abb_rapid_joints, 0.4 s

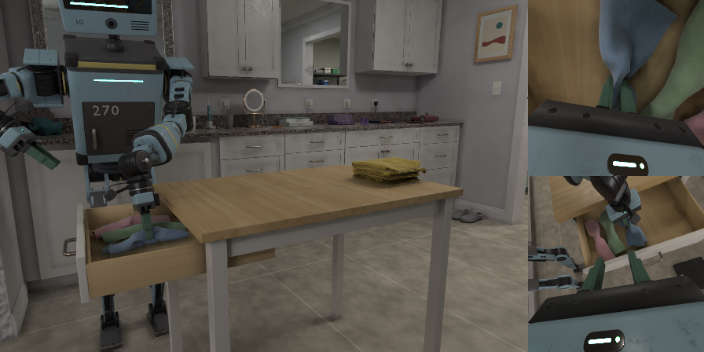R joints 89 60 -71 98 114 -57 120, 522 -222 884, 10 71 -69, 99 -13 0, 42. L joints 92 -9 -101 34 67 -61 144, 615 -1 670, 23 8 -97, -97 1 -23, 11. Torso joints 405. Base. Camera 1630 -150 1017, -87 45 -18, 46 89 -1
T_ROB_R: MoveAbsJ [88.6,60.0,-71.0,97.6,114.1,-57.3,120.4], vmax, fine, tool0;
T_ROB_R: g_MoveTo 41.8;
T_ROB_L: MoveAbsJ [92.3,-9.3,-101.0,33.9,66.8,-61.5,143.8], vmax, fine, tool0;
T_ROB_L: g_MoveTo 10.9;
Set_torso [405.5];
Set_base [0.0,0.0,0.0];

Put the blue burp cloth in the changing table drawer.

T_ROB_L: MoveAbsJ [92.5,-9.8,-100.2,32.6,67.7,-62.4,142.3], vmax, fine, tool0;
T_ROB_L: g_MoveTo 39.7;
Set_base [0.0,0.2,0.0];
